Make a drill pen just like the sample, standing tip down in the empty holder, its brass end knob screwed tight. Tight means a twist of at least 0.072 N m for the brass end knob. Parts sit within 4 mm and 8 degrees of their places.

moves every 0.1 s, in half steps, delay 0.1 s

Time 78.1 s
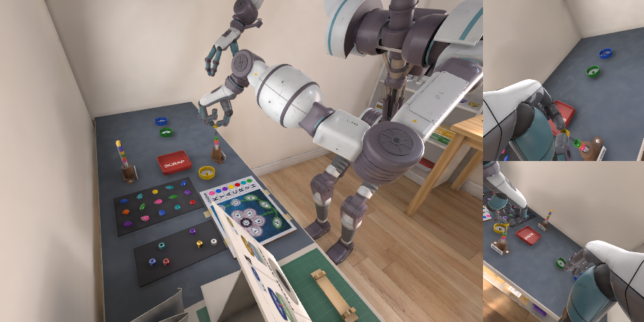C536 R486573524500600500417500445119t521487652i530630654m506630655e570432579 L480601443500600500600500493000t524457634i527429636m509444579e585573360

L500510500
L500510500
L500512500
L500512500
L500510498
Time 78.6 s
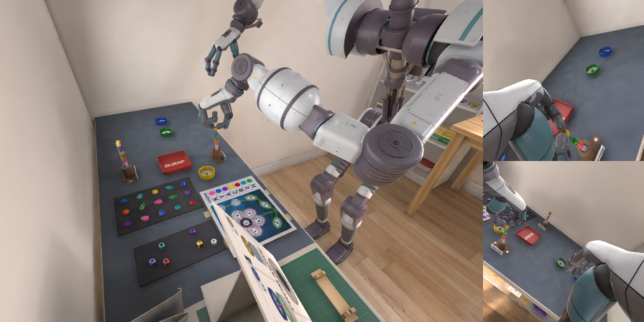C536 R486573524500600500417500445119t521487652i530630654m506630655e570432579 L480604443500600500600500493000t524457634i527429636m509444579e586574360

L500508498
L500510500
L500512502
L500512502
L500510500
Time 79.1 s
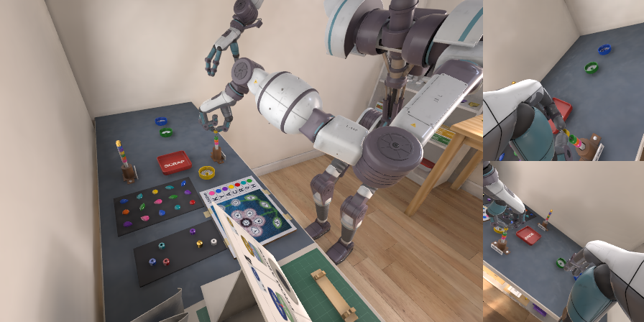C536 R486573524500600500417500445119t521487652i530630654m506630655e570432579 L480607443500600500600500493000t524457634i527429636m509444579e587576361

L500510500
L500510500
L500512500
L500512498
L500510498
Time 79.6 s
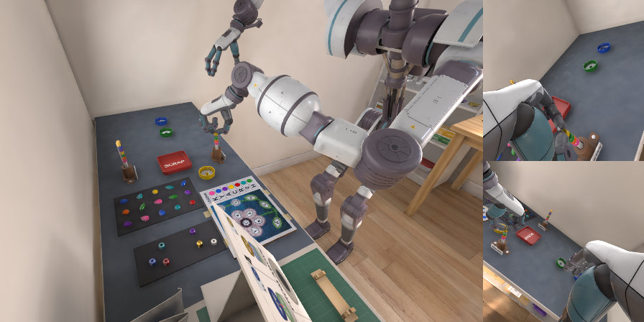C536 R486573524500600500417500445119t521487652i530630654m506630655e570432579 L480610443500600500600500493000t524457634i527429636m509444579e587577361

L500508500
hold
hold
hold
L500498500t501496498i501504498
L500496500t500499500i500501500
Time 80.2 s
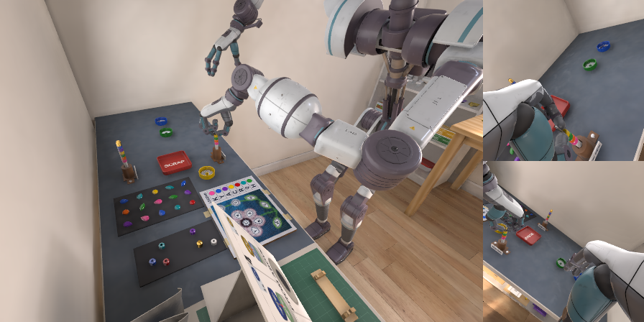C536 R486573524500600500417500445119t521487652i530630654m506630655e570432579 L480611443500600500600500493000t524457634i527429636m509444579e587578361

L500496500t500501500i500499500
L500492500
L500476500t500502500i500498500e492482495
L500456498t500504500i499495500m500501506e488472493
L499434490500498500500t500504500i499494500m500500507e489464491
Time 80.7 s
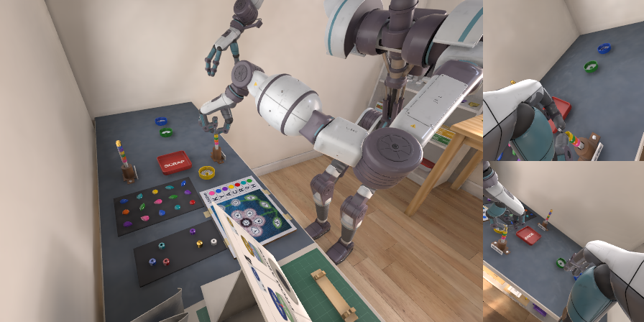C536 R486573524500600500417500445119t521487652i530630654m506630655e570432579 L480607443500600500600500493002t524458634i527428636m509444579e587576361

L498424478500494500500m500500507e491460489
L494456445500486500500m500500507e507474478
L492502413500478498500m500501506
L489528395500474498500i500500499m500501505
L489530393500474500500m500500502
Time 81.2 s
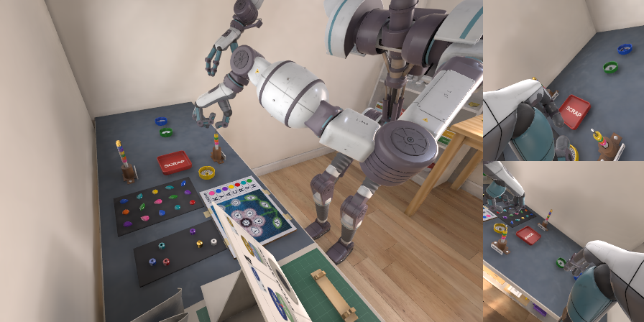C536 R486573524500600500417500445119t521487652i530630654m506630655e569432579 L479598429500600500600500505008t524462634i526422636m509446591e588570356

L491530395500476500500m500500501
L493530399500476500500e534506470
L493530403500474500500e530504474
L491530399498474502500e528504478
L489530399498474502500e525506482
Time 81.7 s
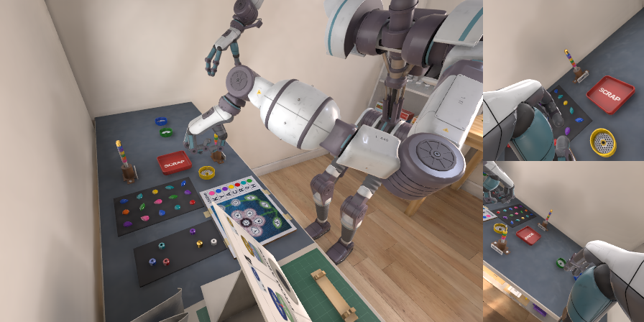C536 R486573524500600500417500445119t521487652i530630654m506630655e570432579 L476606402501600501596499528007t524462634i526422635m509446592e597573348

L489532395498474500500e523506486
L491532399500476500500e521506487
L491530397500476500500e519504487
L491530399498474500500e515504491
L489528401498474502500e508502495
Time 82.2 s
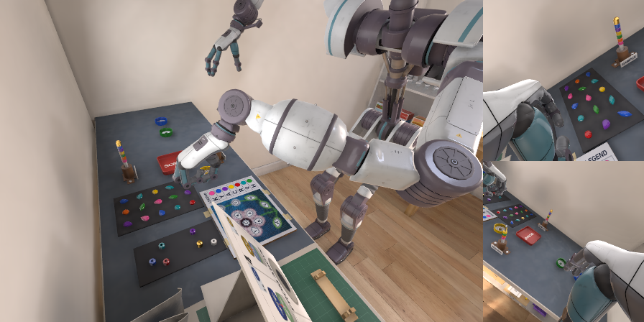C536 R486573524500600500417500445119t521487652i530630654m506630655e570432579 L473615372501600501586499551007t524462634i526422635m509446592e603574344

L490526407498476502500e506500496
L494524417498480500500
L494518439498486500500
L497512460498490502500
L499504480
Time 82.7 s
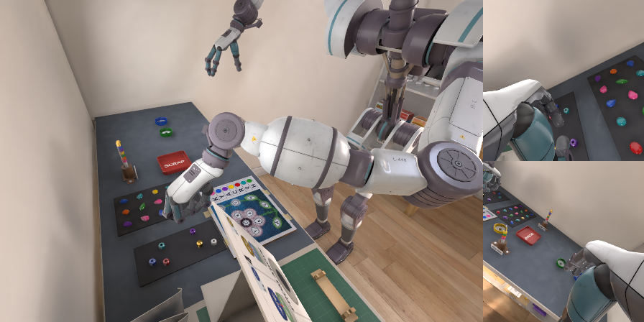C536 R486573524500600500417500445119t521487652i530630654m506630655e570432579 L471620353501600500577499564007t524462634i526422635m509446592e604574343

L500500494
L500500500500500500500
hold
L500502500
L500512500
L500526500
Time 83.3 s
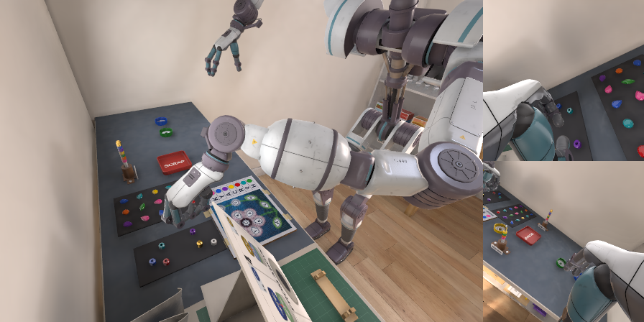C536 R486573524500600500417500445119t521487652i530630654m506630655e570432579 L471621352500600500576500565007t524462634i526422635m509446592e605575343

L502540500
L502548500
L502548500e504516506
L500538500e502510504
L500526500
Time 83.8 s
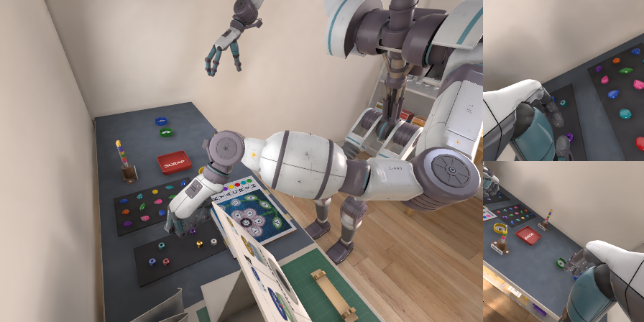C536 R486573524500600500417500445119t521487652i530630654m506630655e570432579 L472632352500600500576500565007t524462634i526422635m509446592e606579345

L502524500
L500514500
hold
hold
hold
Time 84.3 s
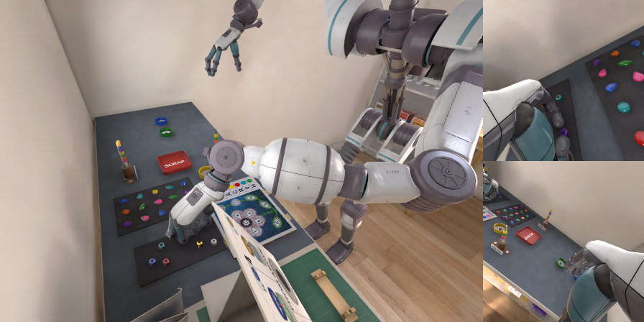C536 R486573524500600500417500445119t521487652i530630654m506630655e570432579 L472636352500600500576500565007t524462634i526422635m509446592e606581346

Lt500496499i500503500
Lt500495499i500505500
hold
Lt500497500i500505500
Lt500498500i500505500
Lt500498500i500505500
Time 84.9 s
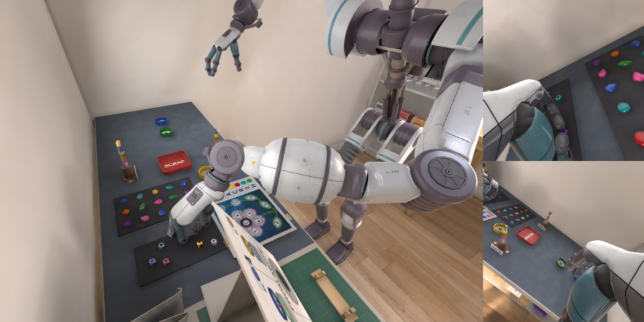C536 R486573524500600500417500445119t521487652i530630654m506630655e570432579 L472636352500600500576500565000t524457633i527428635m509446592e606581346

Lt500501499i500501499
Lt501498498i501503498m500500498
Lt501494497i501505497m500501496
Li501505497
L500490500t501492497i501506497m500500496
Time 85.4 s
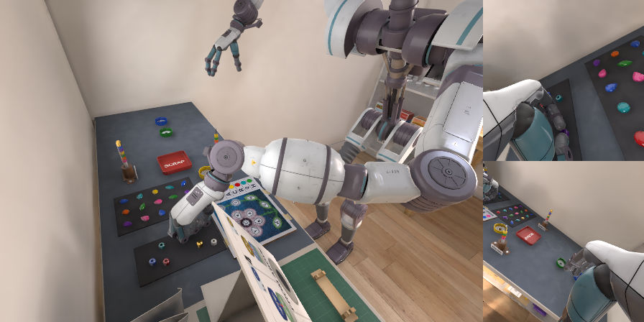C536 R486573524500600500417500445119t521487652i530630654m506630655e570432579 L472636352500600500576500565000t524457633i527429635m509446590e606581346

L500474500m500500496
L499450508t501495498i501505498m500500496
L502432522500502500500t500497499i500503499m500500496e495472488
L503426544500508500500t500496498m500500496
L507436569500512498500m500499497
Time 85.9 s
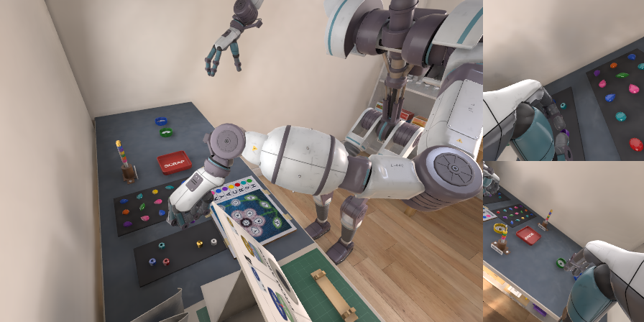C536 R486573524500600500417500445119t521487652i530630654m506630655e570432579 L472624355500600500577500564000t524457633i527429636m509446584e605577344

L508452591500514498500i501504498m500499498
L507460599500516500500t501495498i501505497m500499498
L507466601500518500500t501494498m500499498e481492509
L507468601502516498500t501493497i501506497m500499498e477490512
L507466601502516498500i501507497e475492516
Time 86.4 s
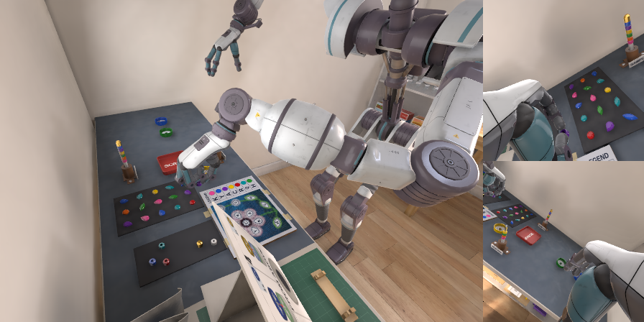C536 R486573524500600500417500445119t521487652i530630654m506630655e570432579 L474611382499600500586501551000t524457633i527429636m509445579e601574346

L511466601500518498500e475494518
L511466603500518498500i501506497e470494522
L509464601502516498500t501496498i501504498e468492524
L507466601502516500500i501503498e466490526
L507470601500516500500t501497498m500500501
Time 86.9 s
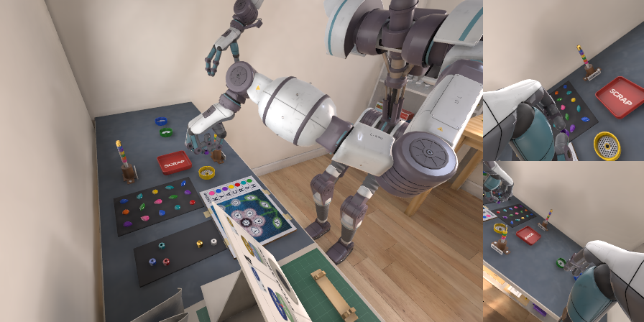C536 R486573524500600500417500445119t521487652i530630654m506630655e570432579 L477603406500600500592500539000t524457633i527429636m509444579e595573350

L509476603500518498500m500500502
L511484603500518498500
L509492599500516500500e467500536
L510498593502514500500e470500534
L507500575502512500500
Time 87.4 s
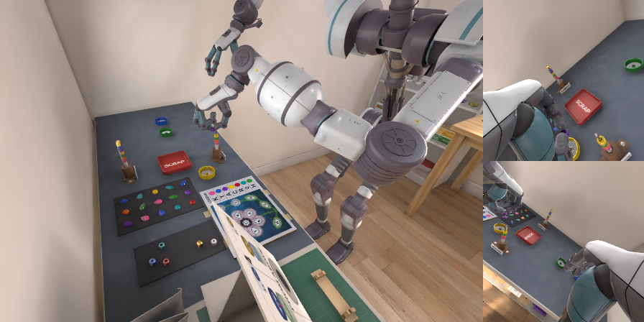C536 R486573524500600500417500445119t521487652i530630654m506630655e570432579 L479598433500600499597500524000t524457633i527429636m509444581e586572359

L504504552500508500500
L502504530500504500500
L501502512
hold
hold
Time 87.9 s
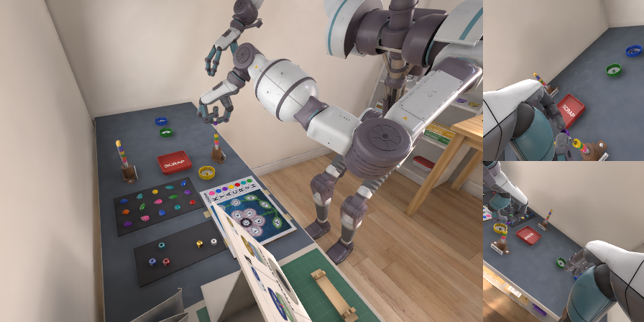C536 R486573524500600500417500445119t521487652i530630654m506630655e570432579 L480599443500600500598500519000t524457633i527429636m509444581e581573365

L502502500t500497499m500501501
L502504500i500502499m500501502
L502506500m500501503
L500508498t500498499
L500508498m500500502
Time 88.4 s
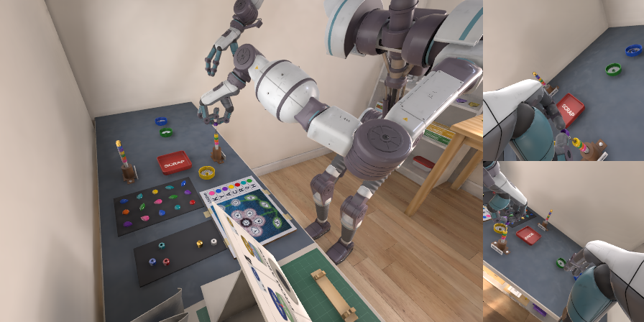C536 R486573524500600500417500445119t521487652i530630654m506630655e570432579 L481600443500600500598500519000t524457633i527429636m509446583e582573365

L500506500
L500506500
L500508500
L500510500
L500510500
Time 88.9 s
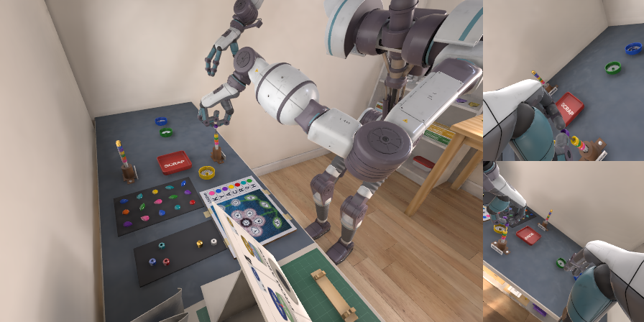C536 R486573524500600500417500445119t521487652i530630654m506630655e570432579 L481602443500600500598500519000t524457633i527429636m509446585e583575365

L500510500
L500510500
L500510500
L500510500
L500510500
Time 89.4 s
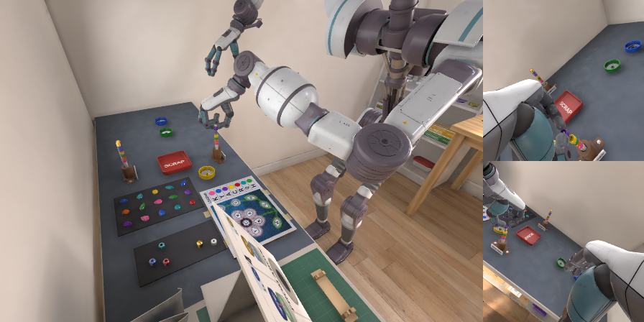C536 R486573524500600500417500445119t521487652i530630654m506630655e570432579 L481605443500600500598500519000t524457633i527429636m509446585e583576365

L500510500
L500510500
L502510500
L502512500
L500512500
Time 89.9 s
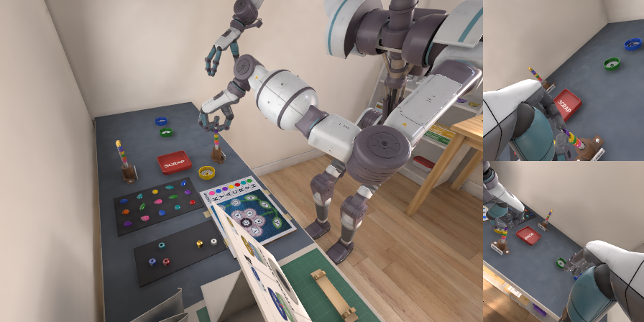C536 R486573524500600500417500445119t521487652i530630654m506630655e570432579 L481607443500600500598500520000t524457633i527429636m509446585e584577365

L500508500
hold
L500500500
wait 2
Lt500499500i500501500
L500496500t500500499i500501500
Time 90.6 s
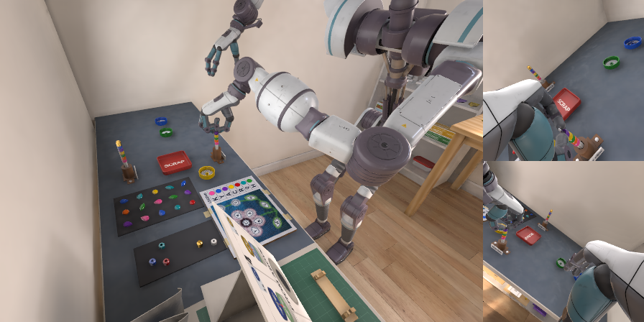C536 R486573524500600500417500445119t521487652i530630654m506630655e570432579 L481609443500600500598500519000t524457633i527429636m509446585e584578365

Lt500501500i500499500
L500492500e498490496
L500476500t500502500i500498500e494482496
L500456498t500505500i499494500m500500504e490476495
L497444484500498500500t500504500m500500506e491472491
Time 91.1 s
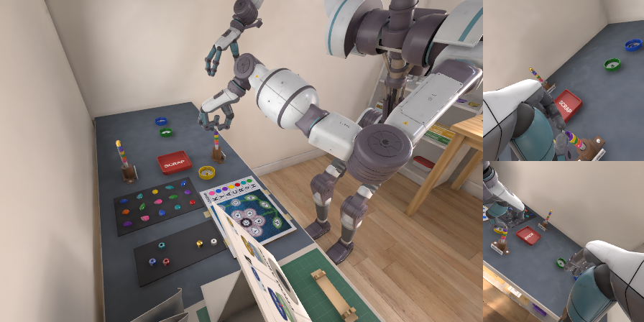C536 R486573524500600500417500445119t521487652i530630654m506630655e570432579 L481605443500600500598500519002t524459633i527428636m509446585e584576364

L491442459500494500500t500502501m500500506e497468484
L481468431500490500500i500498500m500500504e510478475
L474504408500486498500e522494471
L473524396500484498500e528504470
L473524398500484500500m500500501e528502472
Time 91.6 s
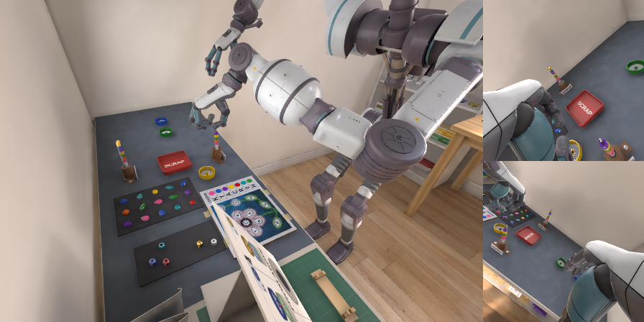C536 R486573524500600500417500445119t521487652i530630654m506630655e570432579 L477598427501600500596499528008t524462634i526422636m509446592e585571360

L475526400500482502500e526504474
L473522402500482502500e522502477
L473524400500484500500e519500481
L473522398500484500500e517498483
L473524398500484502500e515500485
